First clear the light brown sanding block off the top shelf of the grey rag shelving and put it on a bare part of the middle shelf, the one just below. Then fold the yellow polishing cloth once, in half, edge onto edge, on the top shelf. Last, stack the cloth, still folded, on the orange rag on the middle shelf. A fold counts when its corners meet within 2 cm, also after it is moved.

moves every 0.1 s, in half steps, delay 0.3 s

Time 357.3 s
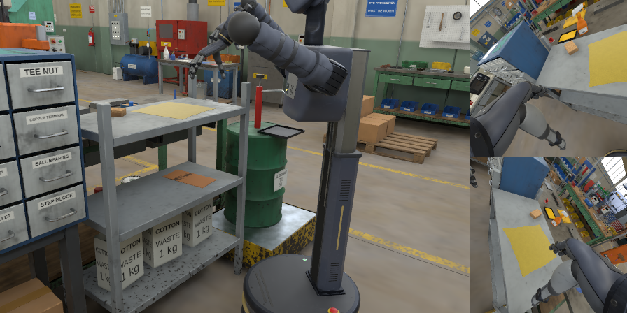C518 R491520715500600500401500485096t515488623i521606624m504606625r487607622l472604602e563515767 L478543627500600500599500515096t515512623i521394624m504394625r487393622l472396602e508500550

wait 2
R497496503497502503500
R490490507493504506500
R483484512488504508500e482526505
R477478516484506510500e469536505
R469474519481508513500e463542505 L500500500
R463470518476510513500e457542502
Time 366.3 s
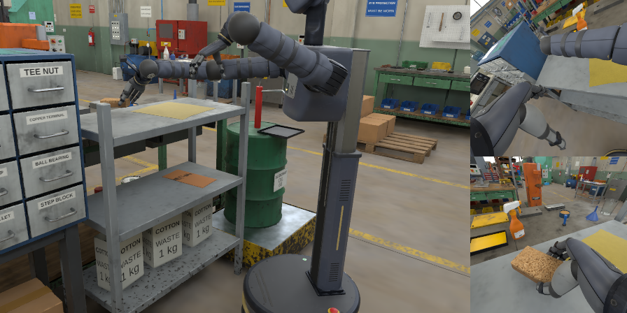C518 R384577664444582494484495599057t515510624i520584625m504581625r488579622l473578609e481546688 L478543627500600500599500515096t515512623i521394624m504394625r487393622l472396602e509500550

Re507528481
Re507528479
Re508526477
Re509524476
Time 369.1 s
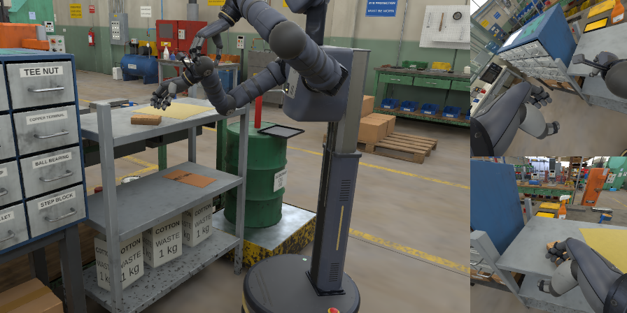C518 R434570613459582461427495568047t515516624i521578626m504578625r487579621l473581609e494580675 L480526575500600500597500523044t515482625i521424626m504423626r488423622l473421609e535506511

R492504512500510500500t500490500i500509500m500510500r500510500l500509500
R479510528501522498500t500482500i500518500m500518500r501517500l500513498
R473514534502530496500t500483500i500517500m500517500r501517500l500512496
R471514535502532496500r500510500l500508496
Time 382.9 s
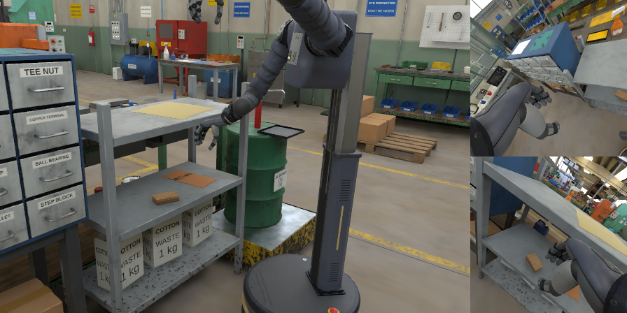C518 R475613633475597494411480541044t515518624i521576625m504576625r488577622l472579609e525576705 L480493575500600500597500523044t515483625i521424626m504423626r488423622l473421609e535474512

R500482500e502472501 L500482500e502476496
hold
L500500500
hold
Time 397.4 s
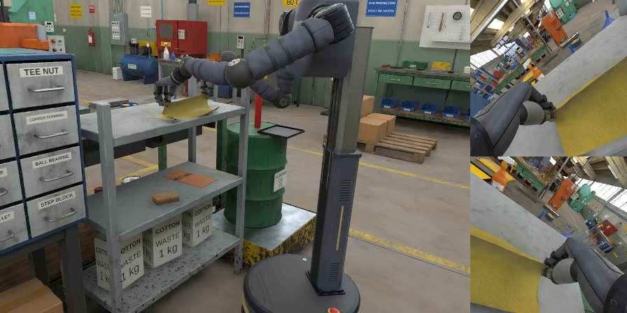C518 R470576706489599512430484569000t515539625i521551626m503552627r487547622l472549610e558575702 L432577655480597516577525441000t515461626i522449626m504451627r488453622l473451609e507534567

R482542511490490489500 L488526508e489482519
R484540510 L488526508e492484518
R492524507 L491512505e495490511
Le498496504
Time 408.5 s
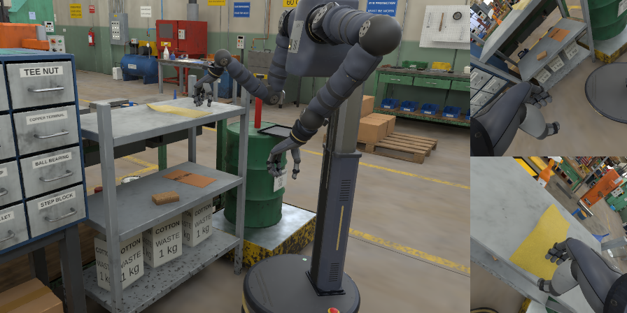C518 R469580682507600495416509553044t515517624i521576625m504576625r488577621l473579609e547572706 L548612552507599493574490434044t515483624i521424625m504424625r488423622l472421609e588501493

R500516500
hold
hold
Ri500501500
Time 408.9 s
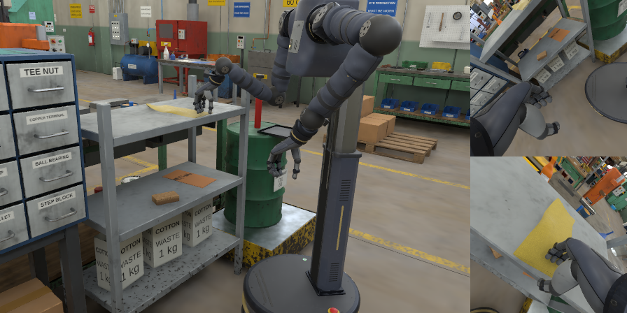C518 R471589682507600495415508552044t515517624i521576625m504576625r488577621l473579609e552573706 L548612552507599493574490434044t515483624i521424625m504424625r488423622l472421609e588501493

hold
R503506499m500501501
R508502497
R514506493504500506500
R518510490513500519500
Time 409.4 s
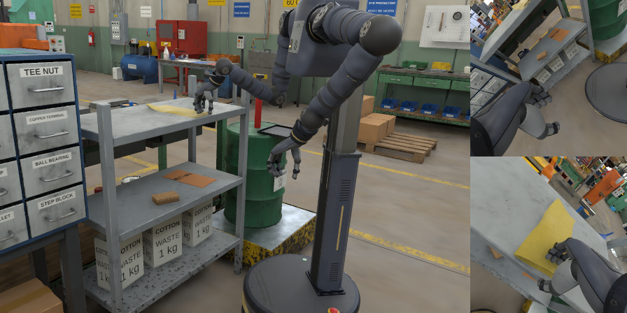C518 R471589682506600496415508552044t515517624i521576625m504576625r488577621l473579609e552573707 L548612552507599493574490434044t515483624i521424625m504424625r488423622l472421609e588501493

R521512488518500528500i501501500
R523514489517500530500e551498519
R521514488517500530500i500499500e546496519
R518514489517500530500
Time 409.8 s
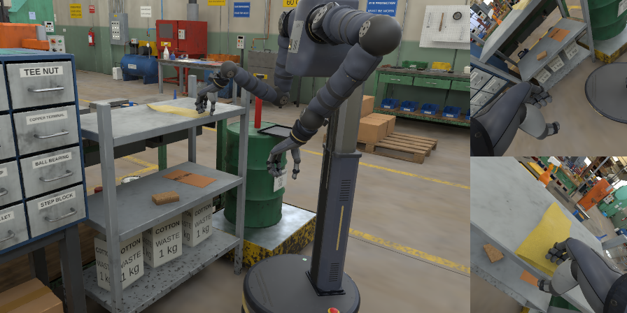C518 R473590680496600502415496552045t515517624i521577625m504577625r488577621l473579609e557574707 L548612552507599493574490434044t515483624i521424625m504424625r488423622l472421609e588501493

R518516490517500530500
R518516490519500531500m501497499
R518514489519500531500
R518514490517500530500m500496499
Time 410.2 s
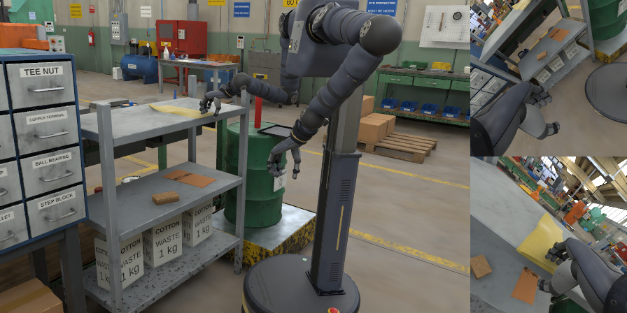C518 R476592678474595516419469550046t515517624i521576625m504579626r488577621l473579609e567573711 L548612552507599493574490434044t515483624i521424625m504424625r488423622l472421609e588501493

R515514491517500530500
R513514491519500531500m500497500
R513514491519500531500m500497500
R512514492519500531500t500501500i500499500m500497500r500499500l500499500
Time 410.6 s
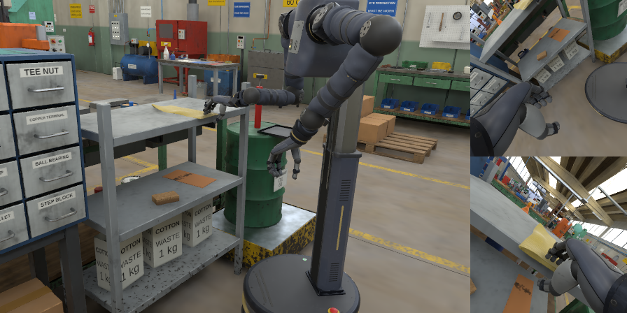C518 R479594677453583529429445544045t515517624i521576625m504577625r488577621l473579609e574572712 L548612552507599493574490434044t515483624i521424625m504424625r488423622l472421609e588501493

R506506496512500521500t500503500i500498500m500498500r500494500l500495500
R497494503505500509500t500501500i500499500r500498500l500499500
R487486509t500501500r500496500l500496500
R479488512t500506499i500497499m500498499r500497500l500497500
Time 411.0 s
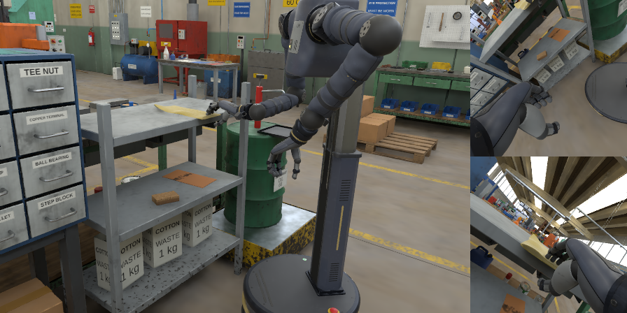C518 R481596675436566539444425534044t515517624i521576625m504577626r488576621l473578609e577572711 L548612552507599493574490434044t515483624i521424625m504424625r488423622l472421609e588501493

R482488510t500504500i500495500m500494500r500496500l500496500
R493484506t500504500m500495500r500496500l500496500e490498508
R499484502t500503500i500497500m500495500r500496500l500496500
R502488501t499503500i500496500m500495500
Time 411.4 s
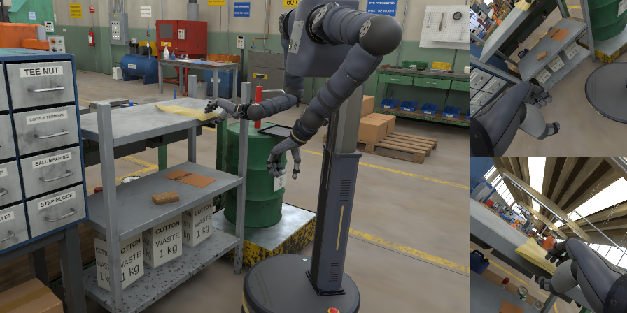C518 R478593677435564540445424534037t515522624i521574625m504574625r488571621l473573609e575572712 L548612552507599493574490434044t515483624i521424625m504424625r488423622l472421609e588501493

R502492501t499503500i500496500
R500498500t500500501i500499500m499500500r500499500l500498500
Rt500504500i500499500m500499500r500496500l500496500
Rt500504500i500496500m500496500r500497500l500497500
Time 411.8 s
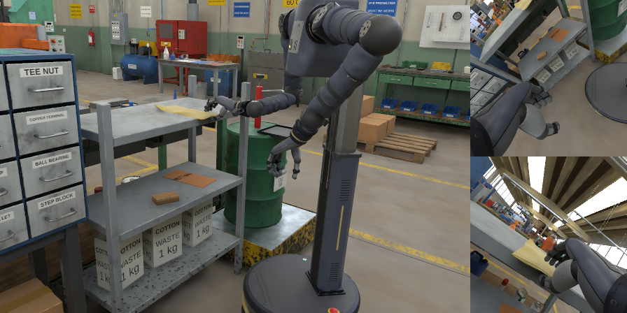C518 R478590678435565540445424534028t515525624i521568625m504567625r488567621l473569609e574571713 L548612552507599493574490434044t515483624i521424625m504424625r488423622l472421609e588501493

R501500498t500504500m500496500
Rt500501500i500501500m500499500r500497500l500497500
Rt500506499i500499500m500499500r500496500l500496500
R502500501t500504500i500496500m500497500r500498500l500498500
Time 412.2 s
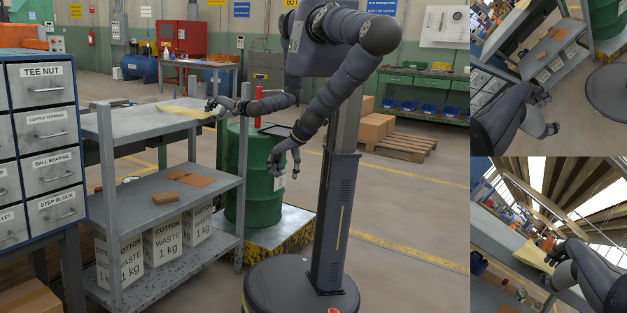C518 R477590678435564540445424534021t515529624i521565625m504564625r488564621l473566609e574571713 L548612552507599493574490434044t515483624i521424625m504424625r488423622l472421609e588501493

R503500499i500496500
R503500499t500502500i500495500m500496500r500499500l500499500
R503502499i500499500m500499500r500495500l500495500
R502504501t499500500m500499500r500497500l500497500
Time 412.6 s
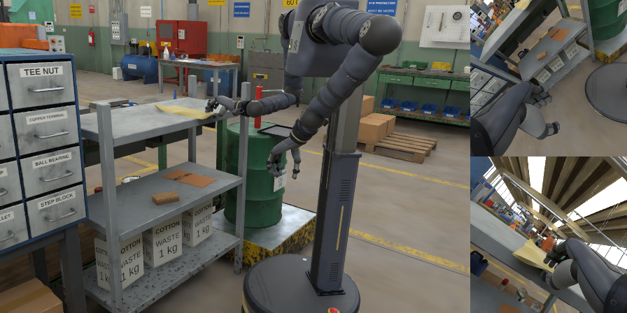C518 R478590677435564540445424534014t515533624i521562625m504561625r488560621l472562609e574571713 L548612552507599493574490434044t515483624i521424625m504424625r488423622l472421609e588501493

R500504500t500504500i500495500m500495500r500496500l500494500
Ri500496500r500496500l500494500
Rt500504500i500495500m500494500r500496500l500494500
Rt500504500i500494500m500494499r500495500l500494500
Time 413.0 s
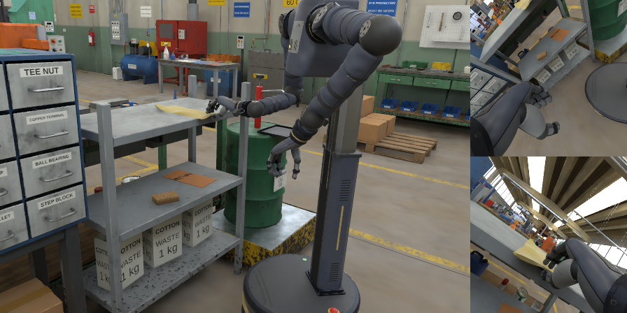C518 R478591677435564540445424534010t515535624i521560625m504559625r488557621l472559609e574571713 L548612552507599493574490434044t515483624i521424625m504424625r488423622l472421609e588501493

Rt500505500m500493499r500495500
Ri500492499m500498499r500495500
Rt500507498i500494498m501496498r500495499
Rt501513496i499491497m501494497
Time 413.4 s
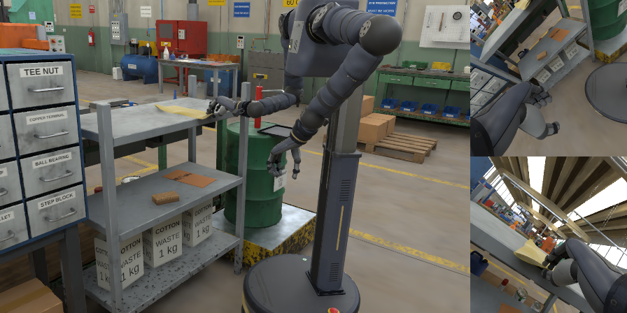C518 R478591677434564540445423533004t515536625i521555626m504555627r488552622l472551610e574571713 L548612552507599493574490434044t515483624i521424625m504424625r488423622l472421609e588501493

Rt501517494i499489496m500493497
Rt501517494
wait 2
R512478499503502508500
R524448496508502517500
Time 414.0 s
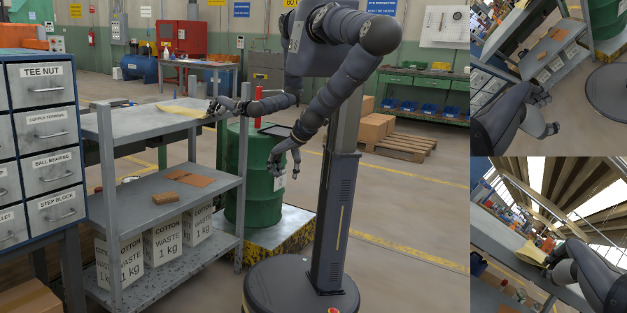C518 R478590677434564540446423533002t515536625i522554626m503553626r487551623l472549610e574571713 L548612552507599493574490434044t515483624i521424625m504424625r488423622l472421609e588501493

R530430496510502522500m501495498
R531422495512502526500t501516495r501497499
R531420495512502526500
R531420495512502526500
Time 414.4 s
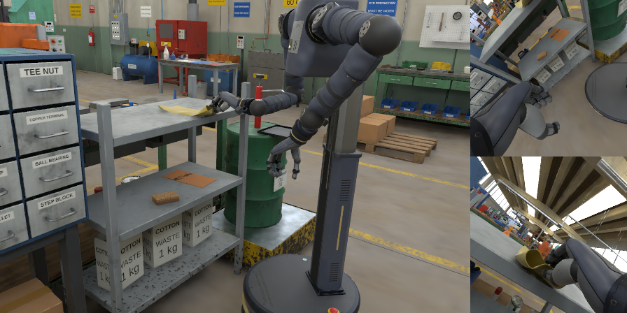C518 R481583677430557543452418530001t515537625i522553626m503552626r487549622l472549610e576571713 L548612552508599493574490434044t515483624i521424625m504424625r488423622l472421609e588501493

R530422496512502526500
R528422495512500526500e496496514
R528422495512500526500e492494516
R528420495512498526500e493494515
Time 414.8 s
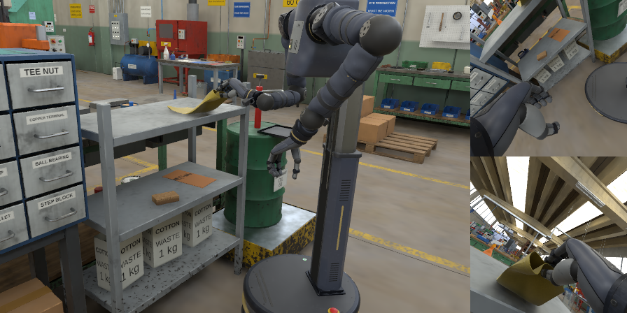C518 R488564675421538548469408523001t515537625i522554626m504552626r487549622l472549610e578570714 L548612552507599493574490434044t515483624i521424625m504424625r488423622l472421609e588501493

R530422496512498526500e495494515
R530424496511498525500
R526428496509496524500
R521438497511496520500
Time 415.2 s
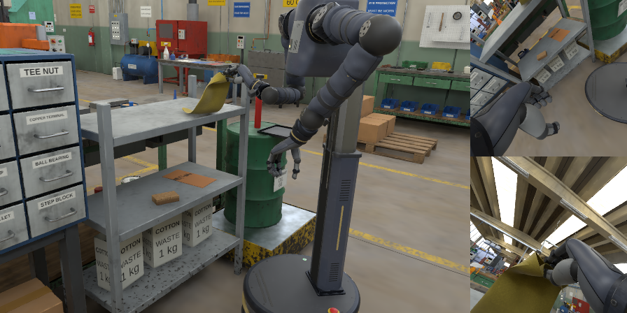C518 R494546675416518550487402514001t515537625i522554626m504552626r487549623l472549610e577569717 L548612552507599493574490434044t515483624i521424625m504424625r488423622l472421609e588501493

R512464497
R504488500502500505500
hold
hold
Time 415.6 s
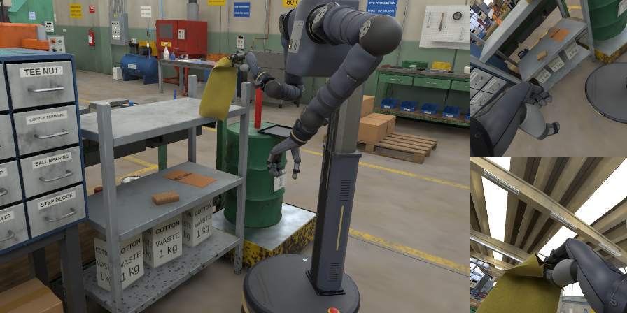C518 R499531674413501549502400506001t515537625i522554627m504552626r487549623l472549610e576568721 L548612552507599493574490434044t515483624i521424625m504424625r488423622l472421609e588501493

hold
hold
R499502502
hold
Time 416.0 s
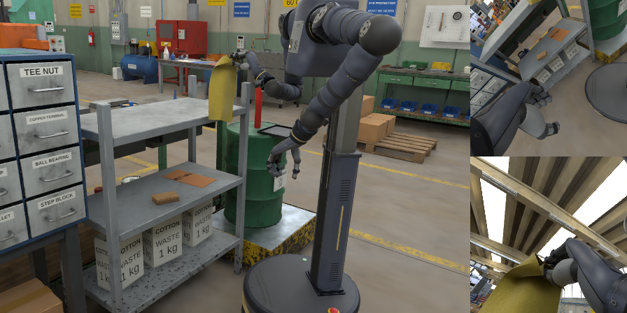C518 R500530674413500549504400506001t515537625i522554627m504552626r487549623l472549610e576568721 L548612552507599493574490434044t515483624i521424625m504424625r488423622l472421609e588501493

hold
hold
hold
hold
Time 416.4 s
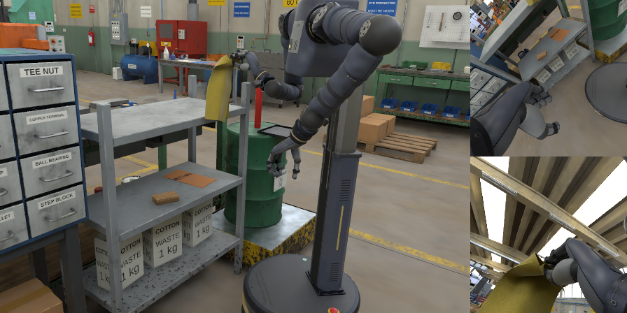C518 R500531674413500549504400506001t515537625i522554627m504552626r487549623l472549610e576568721 L548612552507599493574490434044t515483624i521424625m504424625r488423622l472421609e588501493

R500508500e500508500 L500506500e500506500
R500518500e500520500 L500518500e500518500
R500530500e500532500 L500530500e500530500
R500540500e500540500 L500540500e500540500
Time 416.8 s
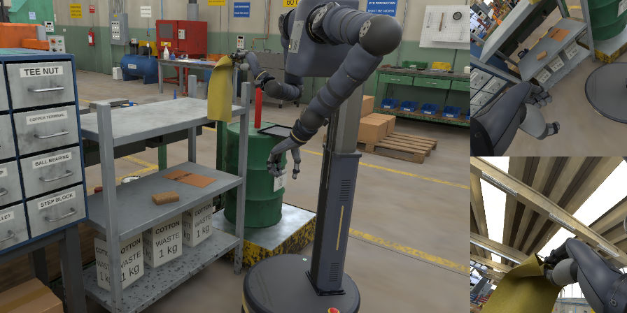C518 R500531674413500549504400506001t515537625i522554627m504552626r487549623l472549610e576568721 L548612552507599493574490434044t515483624i521424625m504424625r488423622l472421609e588501493

R500548500e500542500 L500550500e497548501
R500550500e500542500 L502552501e496550500
R500548500e500542500 L500548500e497546501
R500544500e500542500 L500542500e500542500
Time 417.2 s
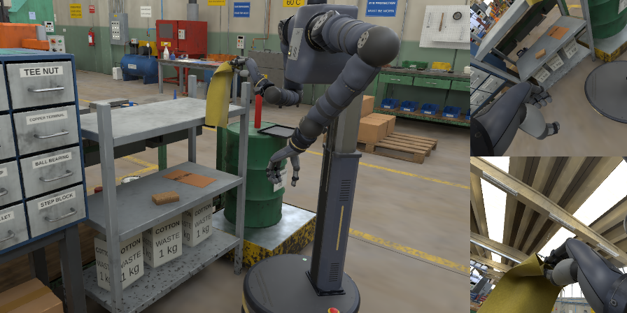C518 R500539674413500549504400506001t515537625i522554627m504552626r487549623l472549610e576574721 L548619552507599493574490434044t515483624i521424625m504424625r488423622l472421609e588507493

R500542500e500542500 L502540501e500540500
R500540500e500542500 L500540500e500542500
R500540500e500542500 L498542499e500542500
R500542500e500542500 L500542500e500542500
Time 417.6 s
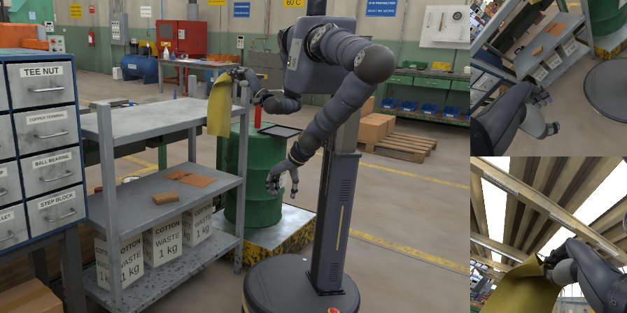C518 R499549674413500549504400506001t515537625i522554627m504552626r487549623l472549610e576583721 L548630552508599493574490434044t515483624i521424625m504424625r488423622l472421609e587518493

R500542500e500542500 L500540500e500542500
R500540500e500542500 L502540501e502540501
R500540500e500540500 L500540500e500540500
R500538500e500540500 L500538500e500538500
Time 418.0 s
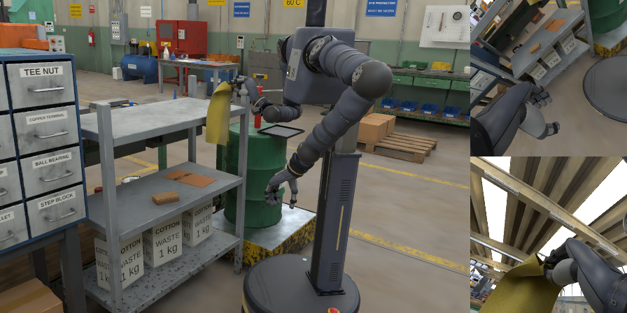C518 R499558674413500549504400506001t515537625i522554627m504552626r487549623l472549610e576592721 L548639552507599493574490434044t515483624i521424625m504424625r488423622l472421609e587527493

R500538500e500540500 L500538500e500540500
R499538502e500540500 L500538500e502540501
R501536503e500540500 L500536500e502538501
R502528501e501542498 L502530501e504532500
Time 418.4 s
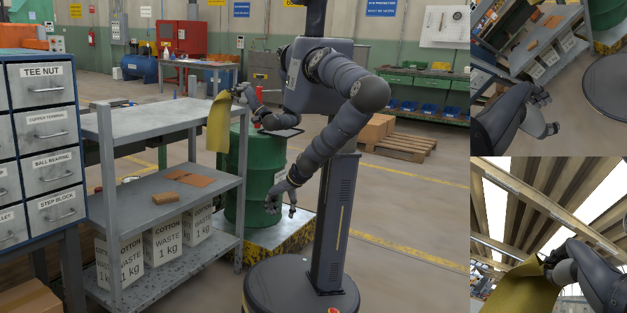C518 R499567674413500549504400506001t515537625i522554627m504552626r487549623l472549610e576601721 L548648552507599493574490434044t515483624i521424625m504424625r488423622l472421609e587536493

R500518500e499530497 L500518500e504520500
L500506500
hold
hold
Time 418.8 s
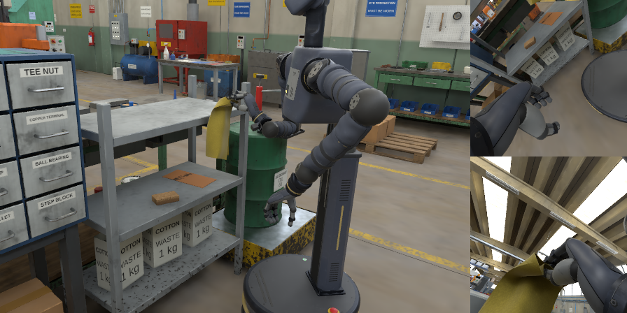C518 R500574674413500549504400506001t515537625i522554627m504552626r487549623l472549610e576610721 L548655552507599493574490434044t515483624i521424625m504424625r488423622l472421609e588544493

hold
hold
hold
hold
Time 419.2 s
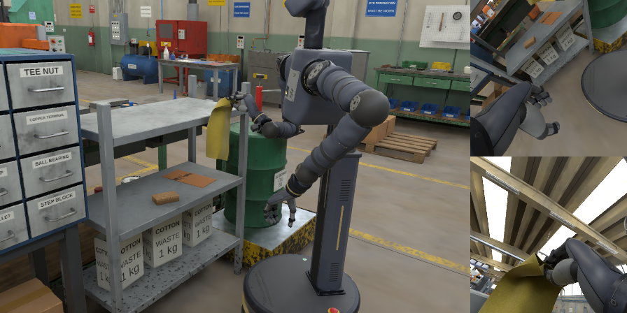C518 R499575674413500549504400506001t515537625i522554627m504552626r487549623l472549610e576612721 L548655552507599493574490434044t515483624i521424625m504424625r488423622l472421609e588544493

hold
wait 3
R495532497501502498500
R488566497501506498500
R486584496499508497500
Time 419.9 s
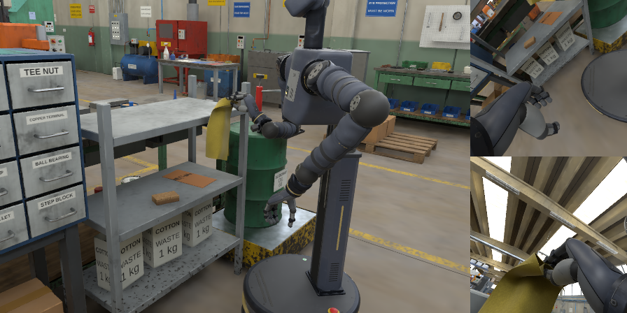C518 R499575674413500549504400506001t515537625i522554627m504552626r487549623l472549610e576612721 L548656552507599493574490434044t515483624i521424625m504424625r488423622l472421609e588545493

R485588495500508496500
R485590495500508496500
R484590497500508496500
R478588505500506496500
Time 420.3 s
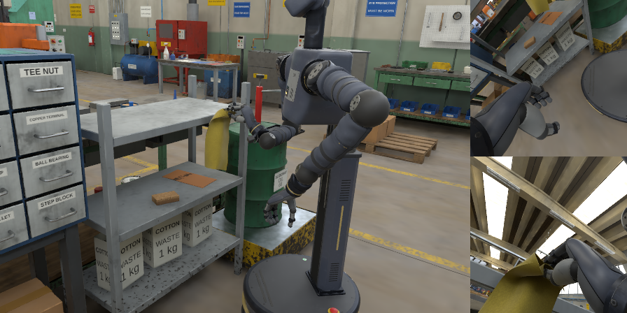C518 R497589673415501553502400506001t515537625i522554627m504552626r487549623l472549610e575613719 L548656552507599493574490434044t515483624i521424625m504424625r488423622l472421609e588545493

R469582514500506496500e502510468
R455564532501508498500e497508477
R445546547501506498500e481504498
R438524557499504497500
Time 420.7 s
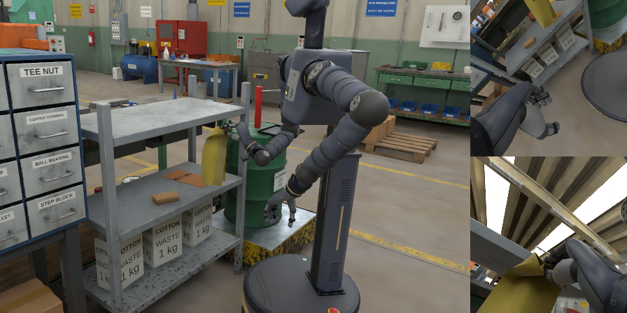C518 R493608674418503557500400505001t515537625i522554627m504552626r487549623l472549610e574615713 L548656552507599493574490434044t515483624i521424625m504424625r488423622l472421609e588545493

R438510564499502497500
R436502567501502498500
R436500567501502498500
R437498566501502498500
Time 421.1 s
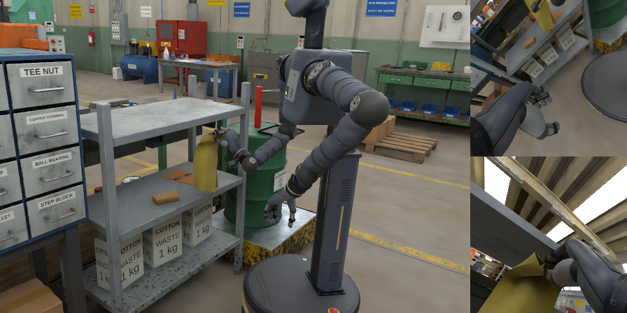C518 R480617685421503561499400505001t515537625i522554627m504552626r487549623l472549610e570616712 L548656552507599493574490434044t515483624i521424625m504424625r488423622l472421609e588545493

R437500566501502498500
R437502566
R439500566500502500500
R443498562500504500500
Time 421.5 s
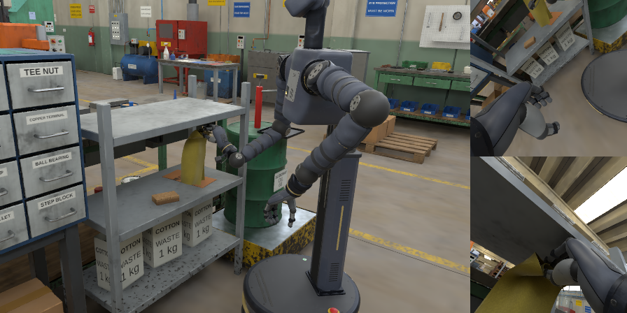C518 R466617699421504562499400504001t515537625i522554627m504552626r487549623l472549610e563614718 L548656552507599493574490434044t515483624i521424625m504424625r488423622l472421609e588545493

R450500552
R471500529
R491500509
hold
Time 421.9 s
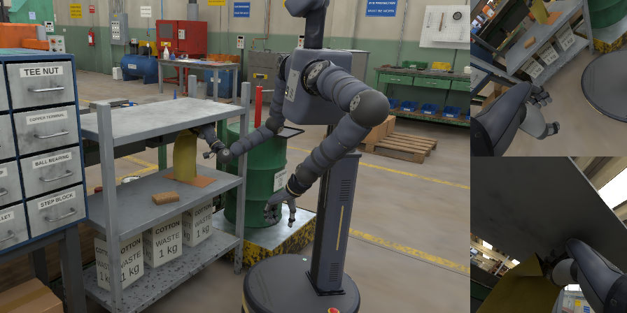C518 R453617714423503563499400504001t515537625i522554627m504552626r487549623l472549610e555612723 L548656552507599493574490434044t515483624i521424625m504424625r488423622l472421609e588545493

R503498499
hold
hold
hold
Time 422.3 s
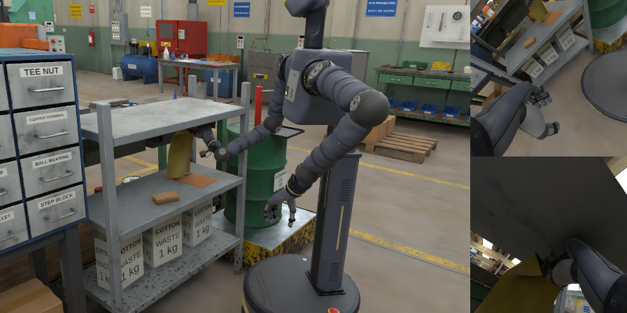C518 R451617716423504563498400504001t515537625i522554627m504552626r487549623l472549610e553611723 L548656552507599493574490434044t515483624i521424625m504424625r488423622l472421609e588545493

hold
hold
hold
hold
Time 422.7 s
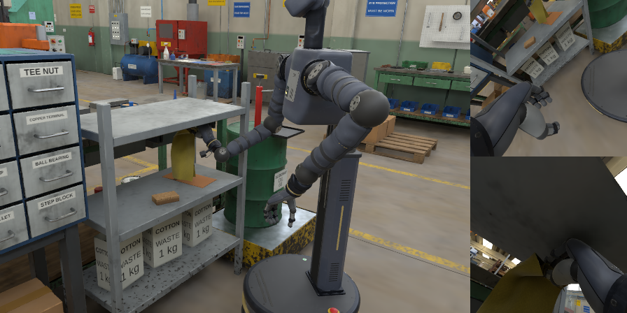C518 R451617716423504563498400504001t515537625i522554627m504552626r487549623l472549610e553611723 L548656552507599493574490434044t515483624i521424625m504424625r488423622l472421609e588545493

hold
hold
hold
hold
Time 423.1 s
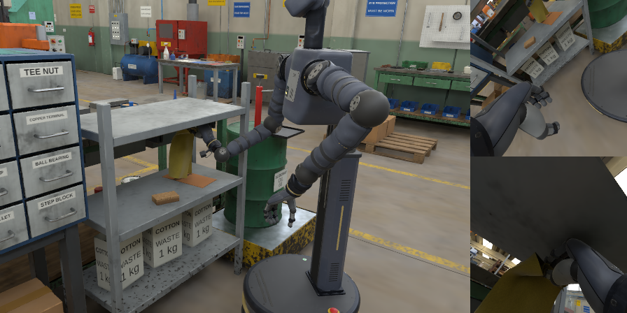C518 R451617716423504563498400504001t515537625i522554627m504552626r487549623l472549610e553611723 L548656552507599493574490434044t515483624i521424625m504424625r488423622l472421609e588545493

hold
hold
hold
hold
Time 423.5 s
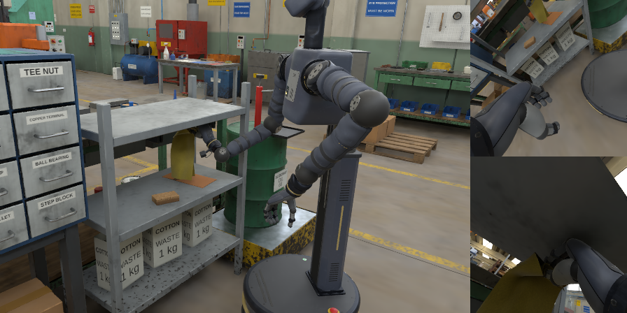C518 R451617716423504563498400504001t515537625i522554627m504552626r487549623l472549610e553611723 L548656552507599493574490434044t515483624i521424625m504424625r488423622l472421609e588545493

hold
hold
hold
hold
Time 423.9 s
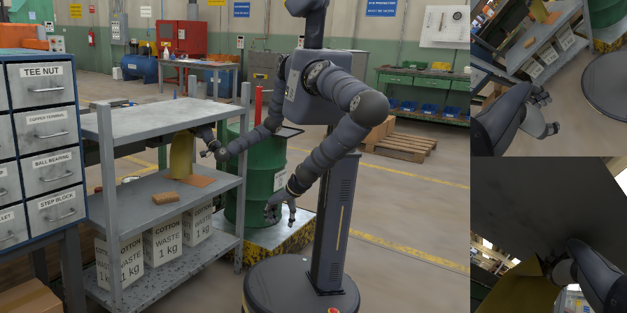C518 R451617716423504563498400504001t515537625i522554627m504552626r487549623l472549610e553611723 L548656552507599493574490434044t515483624i521424625m504424625r488423622l472421609e588545493

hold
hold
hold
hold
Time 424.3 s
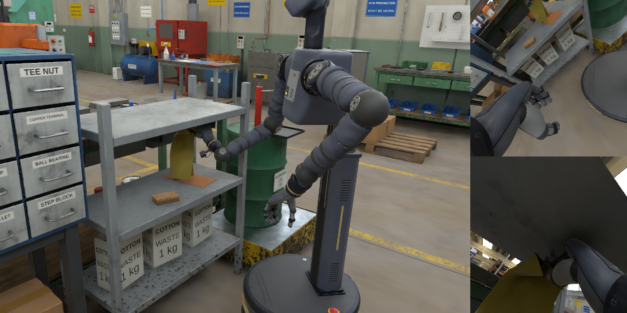C518 R451617716423504563498400504001t515537625i522554627m504552626r487549623l472549610e553611723 L548656552507599493574490434044t515483624i521424625m504424625r488423622l472421609e588545493

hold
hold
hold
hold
